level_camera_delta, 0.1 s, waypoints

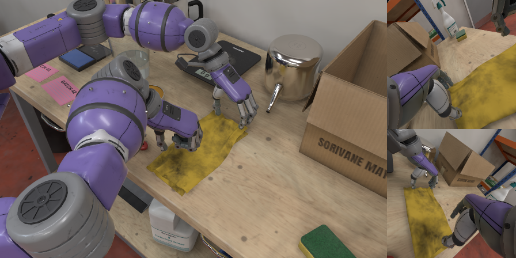R -33 580 535, -1 100 5, 100 1 -1, 33, tips 15 12 124, 15 76 125, 6 44 74, -10 40 66. L 90 638 689, 1 100 0, -78 1 62, 60, tips 15 -9 125, 21 -85 126, 4 -84 125, -12 -85 122. Camera 1572, -1 70 71, 100 1 0

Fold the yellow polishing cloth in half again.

R510500505503487500492t500506500i500497500m500500500r500500500 L500490498501500501501t500500500i499501500m500500500r500500500
